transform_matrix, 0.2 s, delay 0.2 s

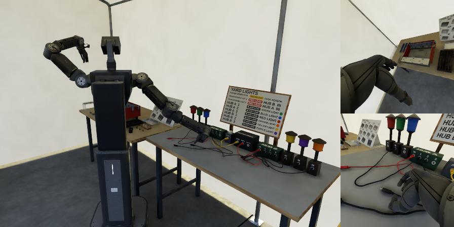R 6 -611 861, 30 47 -83, 85 -53 1, 15, tips 14 20 90, 15 59 91, 5 36 63, -8 34 55, -18 32 50. L 479 304 1445, 0 0 -100, -100 0 0, 81, tips 13 10 103, 18 -89 104, 3 -90 105, -11 -90 102, -24 -88 86. Base. Camera -1611 -324 1570, 96 -5 -28, -6 -100 0
right matrix: 0.434 0.850 0.297 0.006 0.708 -0.526 0.471 -0.611 0.557 0.005 -0.830 0.861; gripper: 0.015; thumb: 0.014 0.020 0.090; index: 0.015 0.059 0.091; middle: 0.005 0.036 0.063; ring: -0.008 0.034 0.055; little: -0.018 0.032 0.050
left matrix: 0.000 -1.000 0.000 0.479 -1.000 0.000 -0.001 0.304 0.001 0.000 -1.000 1.445; gripper: 0.081; thumb: 0.013 0.010 0.103; index: 0.018 -0.089 0.104; middle: 0.003 -0.090 0.105; ring: -0.011 -0.090 0.102; little: -0.024 -0.088 0.086
base: 0.000 0.000 0.000

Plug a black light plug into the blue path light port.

right matrix: 0.430 0.858 0.280 0.004 0.717 -0.513 0.471 -0.622 0.548 -0.002 -0.836 0.857
left matrix: 0.001 -1.000 0.000 0.479 -1.000 -0.001 0.000 0.304 0.000 0.000 -1.000 1.445
